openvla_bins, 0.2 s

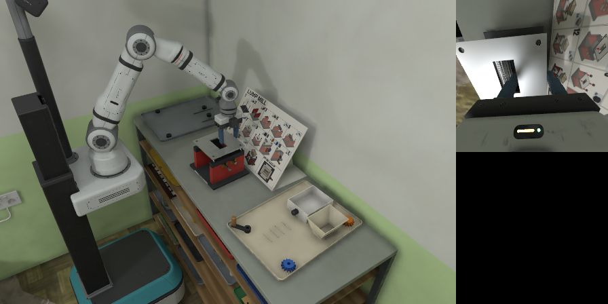R 2 -60 1525, 0 80 60, 82 -34 46, 62. Base. Camera 1018, 0 -80 -60

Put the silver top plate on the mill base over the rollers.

128 132 131 128 128 128 120 128 128 128
